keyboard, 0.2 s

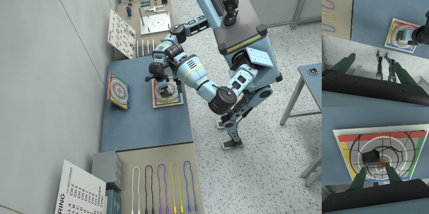R -154 1237 1031, 14 99 4, -23 0 97, 54. L -55 987 862, 1 100 0, -7 0 100, 110. Base. Camera 2158, -12 80 58, 99 15 0

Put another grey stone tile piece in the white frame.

R> d5 f1 s6 e2 x10
